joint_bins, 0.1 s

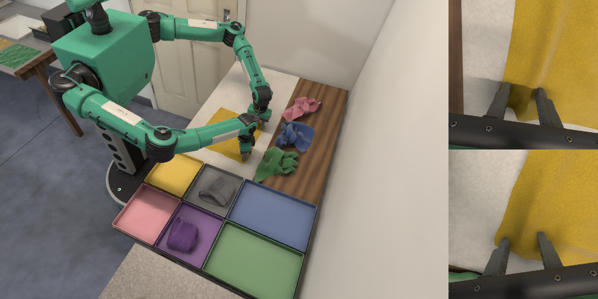R joints 81 7 -102 66 -93 74 31, 662 21 14, 0 0 -100, -50 87 0, 42. L joints 80 35 -99 82 84 -75 -42, 658 216 18, -1 0 -100, -100 0 1, 39. Torso joints 615. Base. Camera 894 -695 1013, -26 56 -79, 91 42 0

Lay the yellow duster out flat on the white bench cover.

127 128 128 129 127 126 130 104 127 128 128 128 126 129 129 79 128 128 128 128
